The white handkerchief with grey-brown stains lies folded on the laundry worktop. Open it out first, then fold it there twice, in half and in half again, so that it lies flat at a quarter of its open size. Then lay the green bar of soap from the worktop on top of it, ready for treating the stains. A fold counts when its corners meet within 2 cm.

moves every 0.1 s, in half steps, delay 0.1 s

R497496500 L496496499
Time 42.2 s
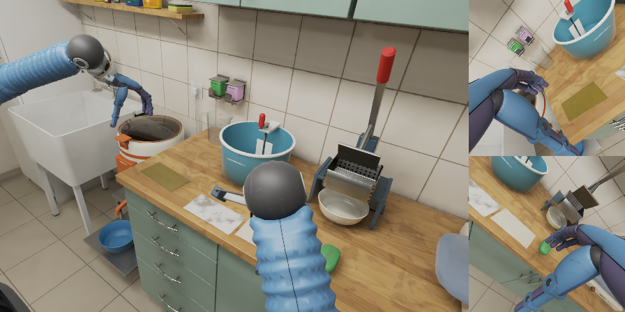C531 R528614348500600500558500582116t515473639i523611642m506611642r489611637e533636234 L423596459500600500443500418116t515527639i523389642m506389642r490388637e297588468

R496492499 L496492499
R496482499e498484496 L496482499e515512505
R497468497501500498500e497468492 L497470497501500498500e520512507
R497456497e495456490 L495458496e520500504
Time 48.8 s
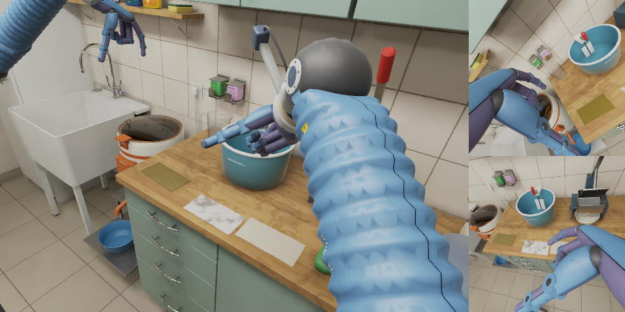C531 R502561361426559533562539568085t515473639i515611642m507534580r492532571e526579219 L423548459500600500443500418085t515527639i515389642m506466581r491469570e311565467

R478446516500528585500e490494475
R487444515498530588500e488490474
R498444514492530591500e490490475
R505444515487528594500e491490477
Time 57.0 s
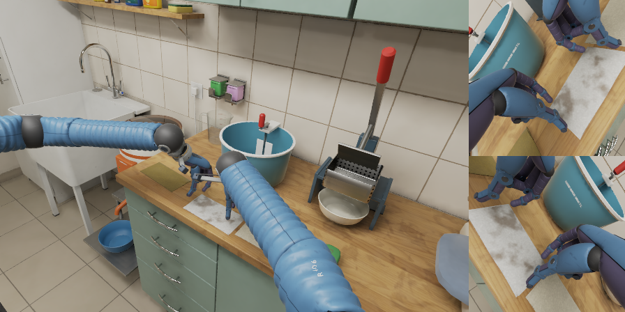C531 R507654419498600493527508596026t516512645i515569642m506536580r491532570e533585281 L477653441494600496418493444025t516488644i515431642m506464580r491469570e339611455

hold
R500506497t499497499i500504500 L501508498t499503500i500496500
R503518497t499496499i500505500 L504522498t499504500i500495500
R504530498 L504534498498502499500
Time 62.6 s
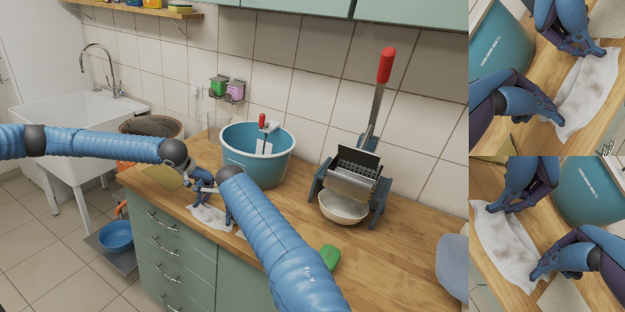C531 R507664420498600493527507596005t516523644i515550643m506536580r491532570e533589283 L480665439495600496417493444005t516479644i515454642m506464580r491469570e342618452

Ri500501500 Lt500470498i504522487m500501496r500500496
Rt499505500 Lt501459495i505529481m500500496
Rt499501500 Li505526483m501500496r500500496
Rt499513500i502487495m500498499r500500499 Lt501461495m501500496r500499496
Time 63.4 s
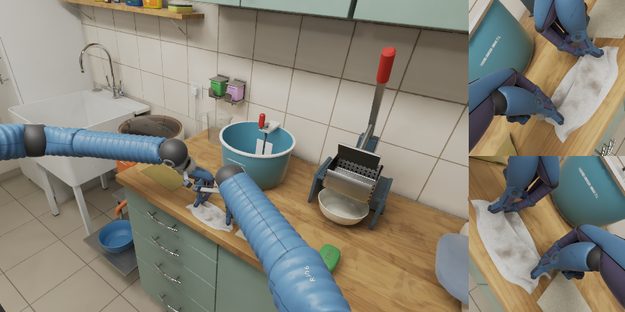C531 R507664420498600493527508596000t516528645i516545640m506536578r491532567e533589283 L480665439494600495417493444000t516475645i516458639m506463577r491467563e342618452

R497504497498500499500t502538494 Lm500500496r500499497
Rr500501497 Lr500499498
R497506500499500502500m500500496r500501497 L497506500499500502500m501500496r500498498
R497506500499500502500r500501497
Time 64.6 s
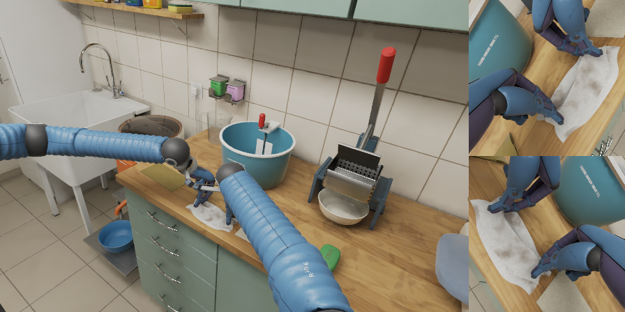C531 R507664420497599490528510596000t516529645i516545640m506537576r491536558e533589285 L480665439492599494418490444000t516475645i516458639m506462571r491464558e343617452

L496506502m500500497
hold
R497504497497500500500 L496504502499500502500
R498504499
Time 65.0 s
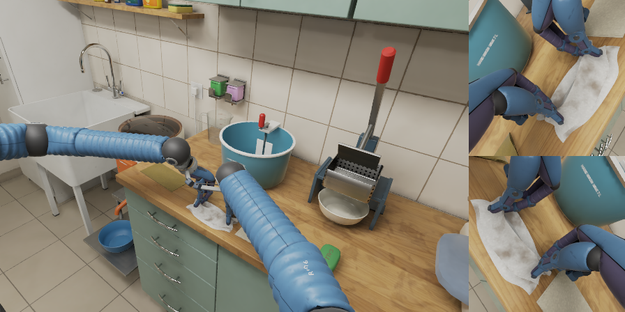C531 R506665420497599489528512595000t516529645i516545640m506537576r491536558e532589285 L480665439491599493418489445000t516475645i516458639m506462570r491464558e343617452

Lt502462495
L496504499499500502500
R497504497497498500500
Lm501501497
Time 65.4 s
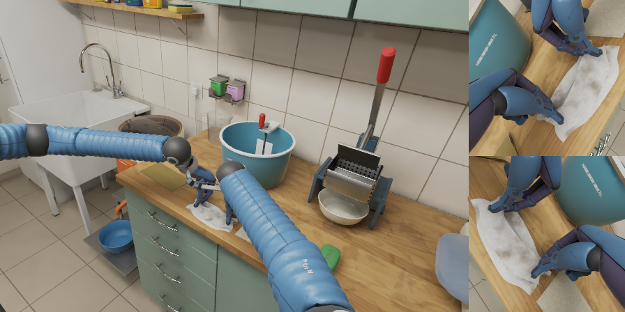C531 R506665420497599488527513595000t516529645i516545640m506537576r491536558e532589286 L480665439490599492418487445000t516475645i516458639m506462570r491464558e344617452

R498504499 L497504500500500503500
hold
hold
hold
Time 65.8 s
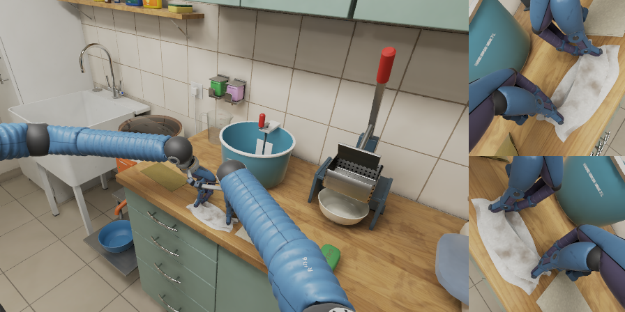C531 R507665420497599487527514595000t516529645i516545640m506537576r491536558e532589286 L480665439489599492418486445000t516475645i516458639m507462570r491464558e344616452

R497486497503500500500 L494488500501500496500
R497468497507500498500 L493470499504500493500
R497456497508500497500 L494458498507500492500t502462494
R495456496508500497500 L494456498507500492500
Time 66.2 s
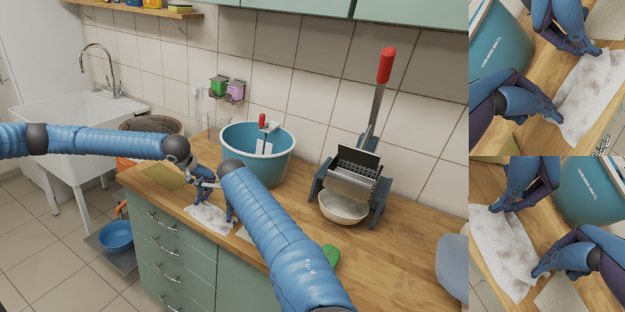C531 R507661420497599490527511596000t516529645i516545640m506537576r491536558e533588285 L480661439492599494417490445000t516474645i516458640m507462570r491464558e343616452

R495472496 L494472498
L496488499i506528482
R497496500
hold
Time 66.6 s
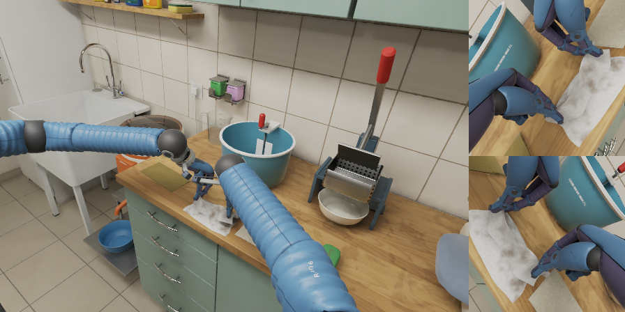C531 R506657420498600493527508596000t516529645i516545640m506537576r491536558e533587283 L480657439494600496417493444000t516474645i516458640m507462570r491464558e342614453

hold
hold
Ri505470482
Rm500500496
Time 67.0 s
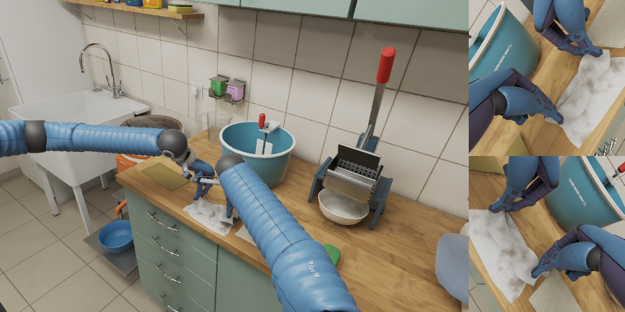C531 R506657420498600492527508596000t516530645i516545640m506537576r491536558e533587283 L480657439494600496417493444000t515474645i516458640m507462570r491464558e342614453

L497498500
hold
Rm501500496
hold
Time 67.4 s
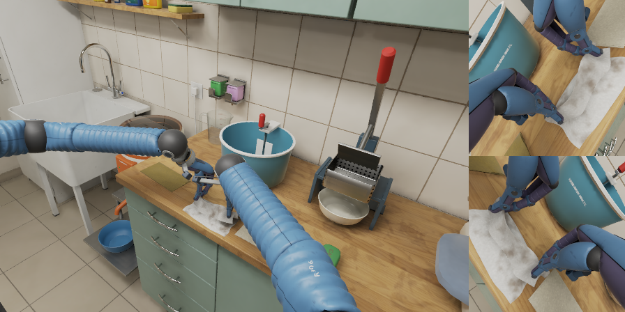C531 R506657420498600492527508596000t516530645i516545641m506537575r491536558e533587283 L480657439494600496417493444000t515474645i516458640m507462570r491464558e342614453

Rt502538493
hold
hold
hold
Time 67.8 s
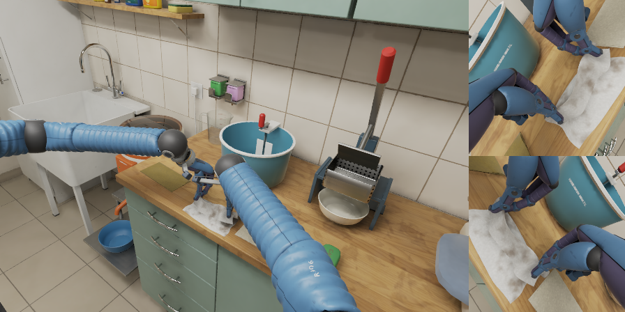C531 R506657420498600492527508596000t516530645i516545641m506537575r491536558e533587283 L480657439494600496417493444000t515474645i516458640m507462570r491464558e342614453

hold
hold
hold
hold
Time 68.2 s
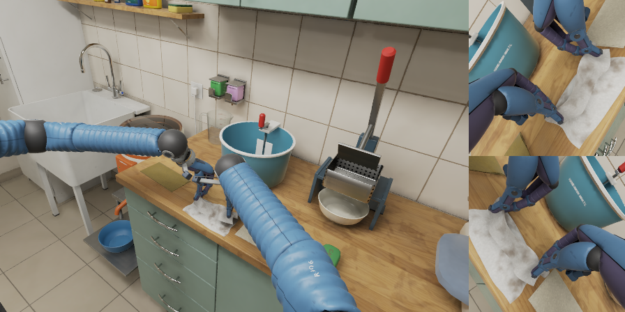C531 R506657420498600492527508596000t516530645i516545641m506537575r491536558e533587283 L480657439494600496417493444000t515474645i516458640m507462570r491464558e342614453

Ri506469481
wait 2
R502476510503500500500e501490508 L501476508503498497500e506488502
R506456521507500498500 L507454519502498494500e508476507
R508434533510500498500 L511434530504500493500
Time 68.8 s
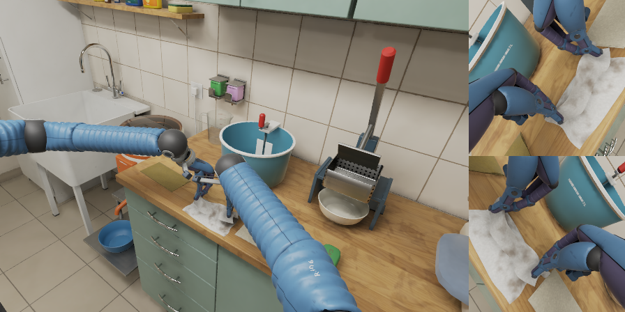C531 R507655421498600493527507596000t515530644i515545641m506537575r491536558e533586283 L480656440495600496417494444000t516474645i516458640m507462570r491464558e342613454

R508428539510500498500 L513424537505500494500
R509422548507500498500 L510420546505498494500
R508426555504500498500e493476547 L508424552
R507430559m500500496e491474553 L505432558
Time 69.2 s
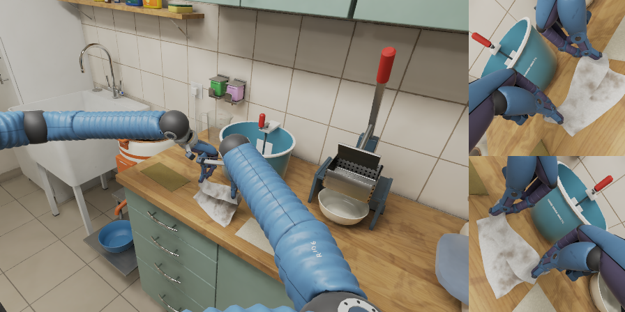C531 R509641429500600499527501596000t515530644i515545641m506537574r491536558e533581287 L484641448499600500418499443000t516474645i516458640m507462570r491464558e343606456

R504430562501498498500e487474563 L506430561
R506430561e486474562 L504430559501498498500
R505430555 L504430554
R504434535 L504436535
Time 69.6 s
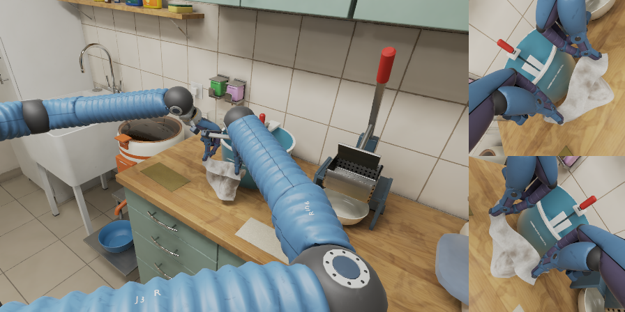C531 R512627443500600500526500596000t515530644i515545641m506537574r491536558e531575299 L485627461500600500418500443000t516474645i516458640m507462570r491464558e344598457

R501450514 L503448515e513472501
R500470503 L500470503
hold
Rm501500496
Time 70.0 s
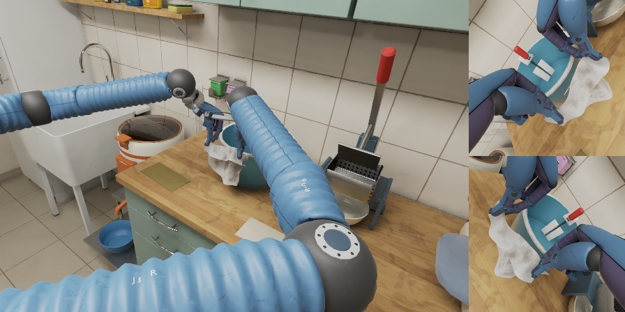C531 R513617448500600500526500596000t515530644i515545641m506537574r491536558e530571303 L487617466500600500418500442000t516474645i516458640m507462570r491464558e346592458

L496498502
R497496500
hold
Rm500500496
